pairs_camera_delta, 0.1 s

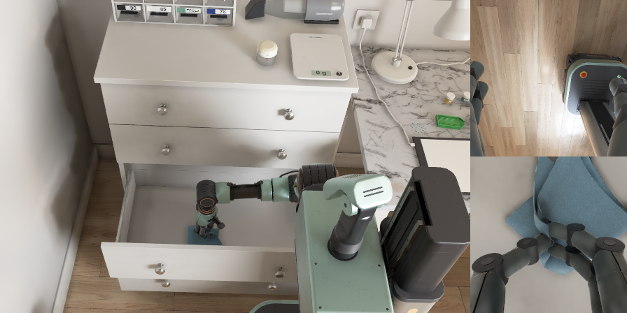R -103 272 1880, -4 64 77, -66 56 -50, 0, tips 0 -6 143, 12 7 145, -12 6 144. L -127 561 1026, -4 64 77, 1 -77 64, 126, tips 0 75 145, 12 -74 147, -12 -74 147. Camera 2006, 4 -64 -77

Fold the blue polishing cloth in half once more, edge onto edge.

R: position x=+3 y=+3 z=+8 thumb thumb_x=+0 thumb_y=+10 thumb_z=-5 index index_x=+0 index_y=-9 index_z=-4 middle middle_x=+0 middle_y=-8 middle_z=-3 | L: position x=+0 y=+0 z=+0 rotation rx=+0.0 ry=-0.1 rz=+0.0
